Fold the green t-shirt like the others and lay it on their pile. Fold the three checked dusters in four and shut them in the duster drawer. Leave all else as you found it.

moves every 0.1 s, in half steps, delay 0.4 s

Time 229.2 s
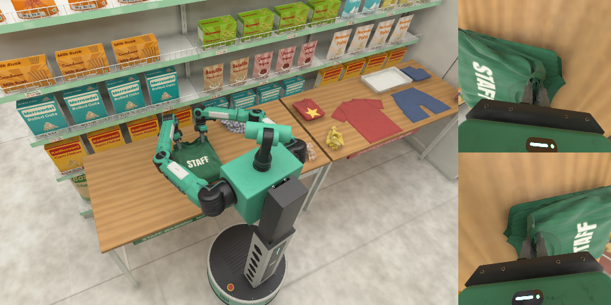C550 R467869580506592462540463416008e553805572 L431869563524593472460536585008e426804485

hold
hold
R498500502498500500500 L498500502
R498500509496500499500 L495502507496500499500
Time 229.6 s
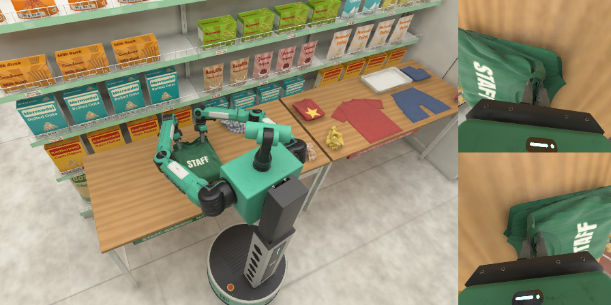C550 R467869580506592462540463416008e553805572 L431869563525592471461537584008e426804486

R496502511 L496504509493500497500
R496500511498502498500 L496504509
R499500504498500498500 L498500502498500500500
hold
hold
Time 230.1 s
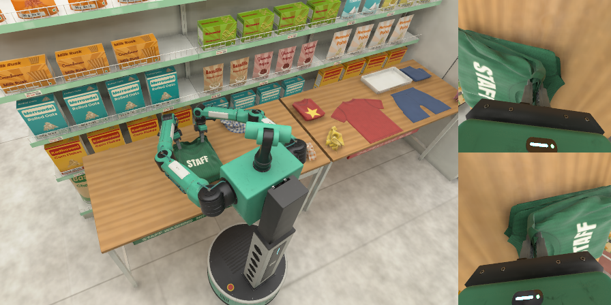C550 R467870580506592462541462417008e551805572 L431869564525592471461537584008e429804488

hold
hold
hold
L503498495
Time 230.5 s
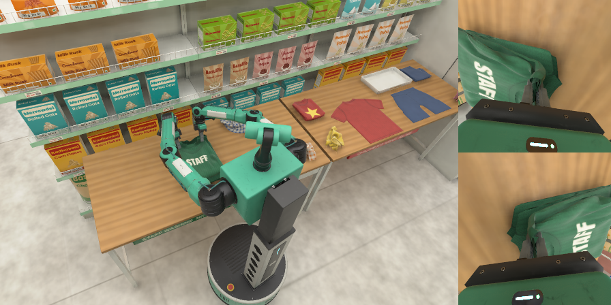C550 R466870582507591459540460418008e548805570 L430870566526591468461540583008e433803492

L503498493
hold
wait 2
R502494500500502500514 L502494498500500500514
R500490500500502500524e489488498 L502490500500500500524
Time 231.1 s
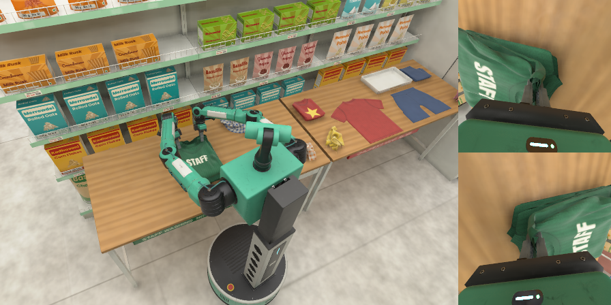C550 R466870582507591460540460417008e548805570 L430870566526591468461540583008e433803492

R499488504e483486495 L500488502
R496486509502500500500e480490492 L497488507502500500500
R491484518506500501500 L491484518507500503500
R489478527511500504503 L487480525511500506503
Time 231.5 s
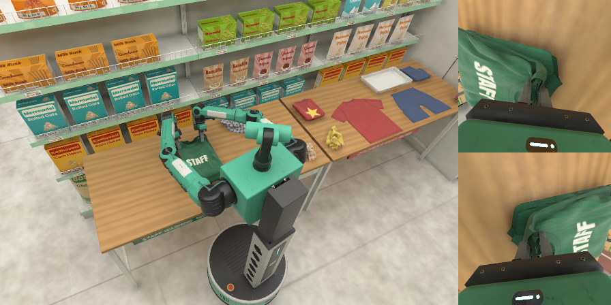C550 R466870582507591459539460417020e549805570 L430870566526591468461540583013e433803492

R486462533516500509500 L484464530516500509500
R489448535523500512500 L482450530523500512500
R494438530525500511500 L482436522525500511500
R502436520524500509504 L484434509524500509504
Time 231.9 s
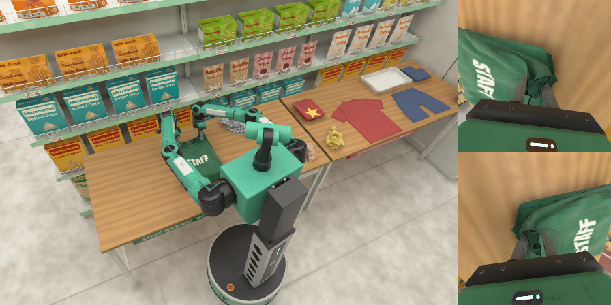C550 R464867586506592462539463416035e547802570 L428867570525592471461537584035e435801494

R508432509518500509500 L489432498518500509500
R515432501512500508504e530466518 L491432487513500505503
R522436496509500504500e532464516 L494434479509500504500
R529438490507500503500 L493436473507500503503
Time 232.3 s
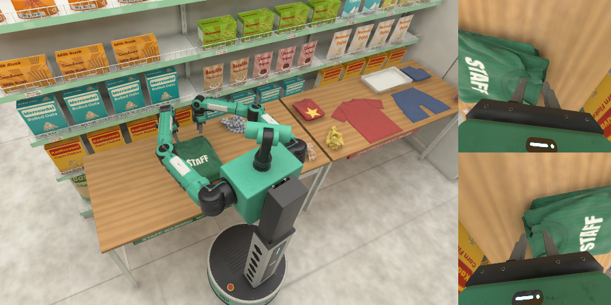C550 R462856593499597477542480411039e550796574 L424856576518597486458520589039e429796491

R533442483507500503500 L495442464507500503500
R535444479507500505505 L495446456507498503500
R537450472507500503500 L500454449507500503500
R540454467504500501500 L502456447506500501504
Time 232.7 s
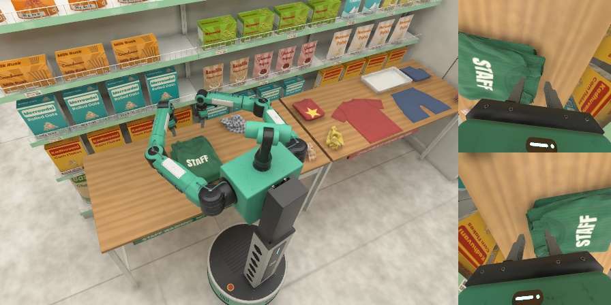C550 R466842594495599487542490410043e559788578 L422842573513599496458510590045e418790482

R538462466504500501500 L502462451504500501500
R535472469502500502500e536486507 L501468455502500502500
R527478474502498502500 L503476465502500502500
R518482480502498502505 L503484473
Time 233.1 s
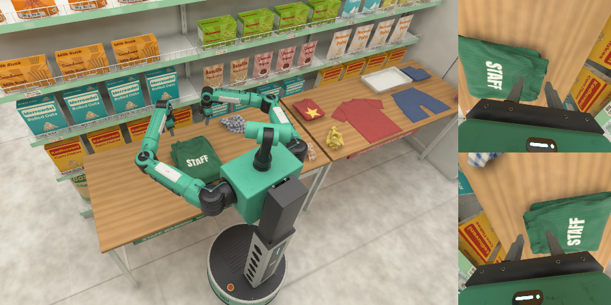C550 R473831589492599492542496410048e569783582 L421832564511599501457504590049e409786471

R510492488500500500500 L501492485
L501496494500500500504
R502500500
L502498500500500500497
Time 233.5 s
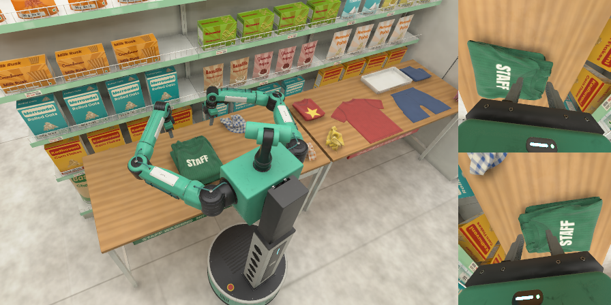C550 R480825583491599495543500410048e577779584 L421826555509599504457501590049e403785462

L502498498
R502498498500500500503
hold
hold
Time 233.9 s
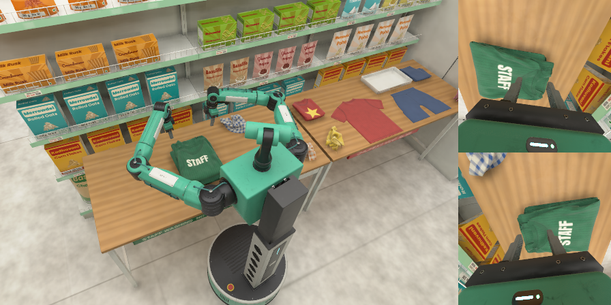C550 R480825582491599495543499410053e578779584 L421825554509599504457501590052e402784460

R502498498500500500494
hold
hold
L502498500
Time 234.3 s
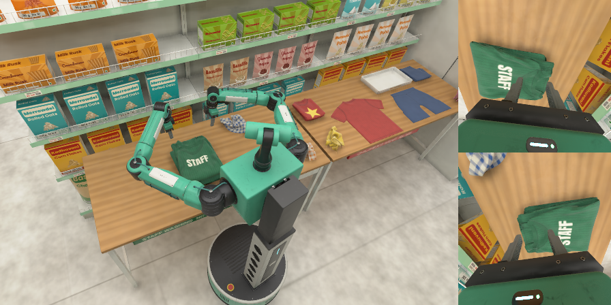C550 R480825582491599495543499410056e578779584 L421825554509599504457501590050e402784460

L500498500
L500498500
hold
hold
R495512493500500500496 L510514500500500500496
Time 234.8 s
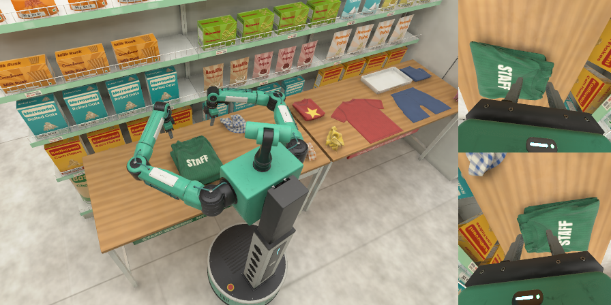C550 R480825582491599495543499410050e578779584 L421825554510599504457501590050e402784460

R485530485500500500488 L518532500500500500488
R475550478 L527550501
R471562475502500500492 L529560502500500500491
R473572475 L529570502500502502500
R475574476502500500492e469534490 L525570501500502502492
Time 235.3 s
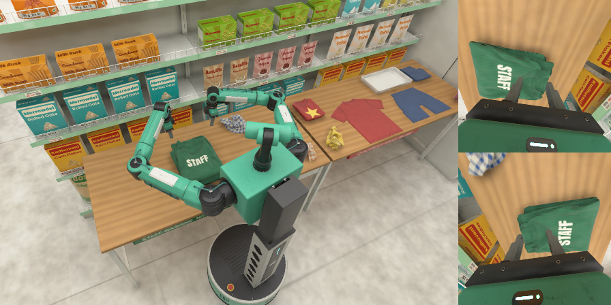C550 R480825582491599495543499410050e578780584 L421825555509599504457501590050e402785461

R480576482e473534489 L522572500
R483576485500500500492e475538489 L518576500500500500493
R487580488e479542488 L517578503
R493578493 L513576504500500502500
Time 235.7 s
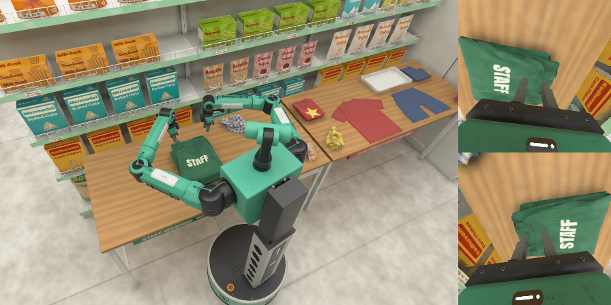C550 R474839577492600495543499410030e572786582 L427839555509600504458501591029e403791462

R497568496 L511568504
R499560494 L507560503
R499544496 L504544499
R500530498 L502530498
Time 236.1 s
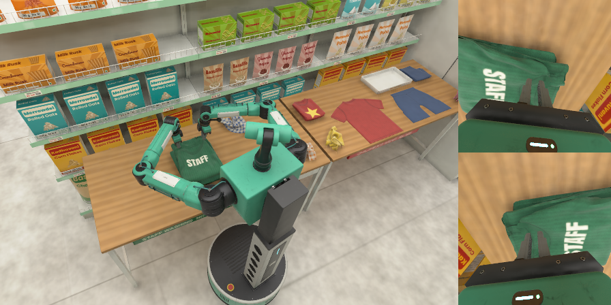C550 R470856574492600495543499410014e567794580 L431856556509600503458501591014e406799463

R502514498 L502516498
L502504500
R502498500
hold
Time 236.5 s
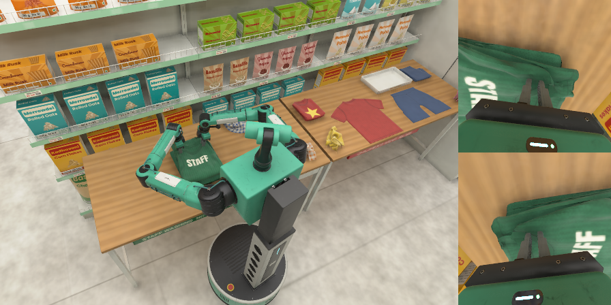C550 R469869573492600495543499410014e566801578 L432868557508600503458501591014e408805464

hold
hold
R504498499502498500500 L502498498
L501498496
R504498497 L499498496
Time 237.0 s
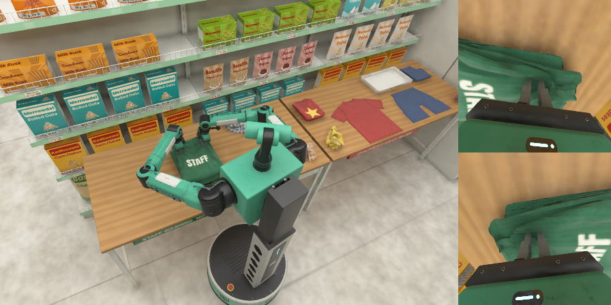C550 R469872573492600495543499410014e565802578 L432871557508600503458500591014e408806464

R502500498
L500500498
R502500500 L502500498
R502500498 L502500498
R502502498 L502500498
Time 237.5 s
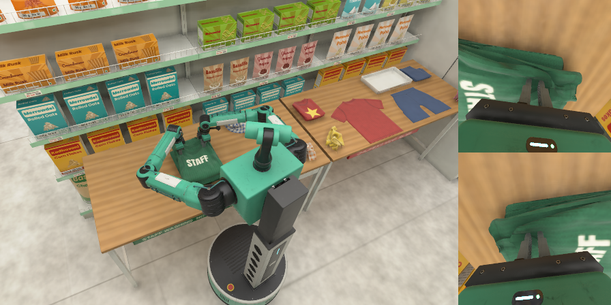C550 R469872573492600496544500410014e566802578 L432871557508600503458500591014e408806464

R500502502 L500502500
R502500508 L495502505
R500500512 L494500509
R499500515 L492498510
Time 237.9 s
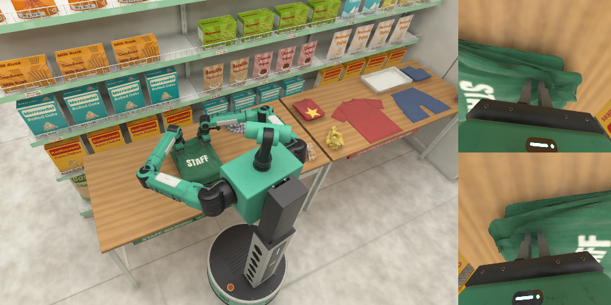C550 R469872573492600496544500410014e566802578 L432872557508600503458500591014e408806463

R498500513 L490500510
R498500513 L490500510
R498500513 L492500510
R499500515 L492498510
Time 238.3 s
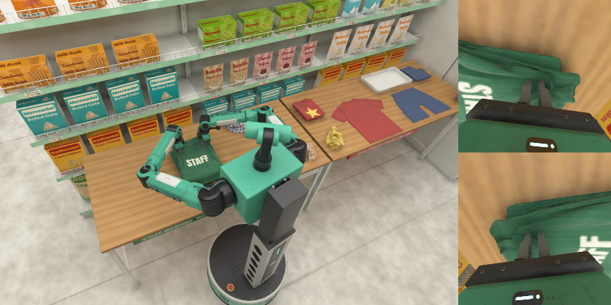C550 R469873575492600496543500410014e565803578 L431872558508600503458501591014e409806464

R501500514 L490498510
R498500513 L490500510
R498500513 L492500510
R498500513 L492500510
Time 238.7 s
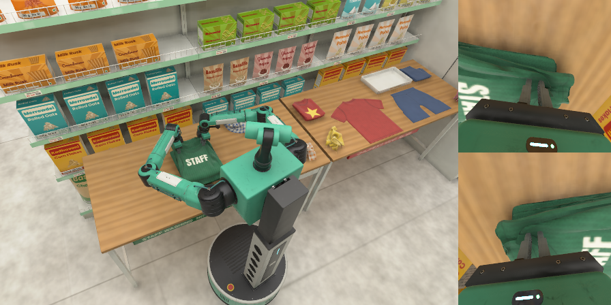C550 R468873578492600496544499410014e565803577 L429872560508600503458501591014e410806466

R498498513 L490500510
R499500515 L490500510
R499500515 L492500510
R500500512 L492500510
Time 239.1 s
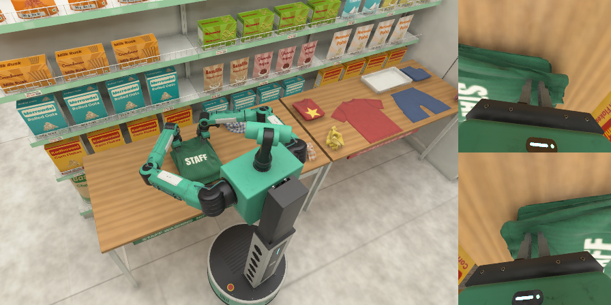C550 R468873581492600496544499410014e564803577 L427873562508600503458501591014e411806468

R500498510 L493500505
hold
L500498500
hold
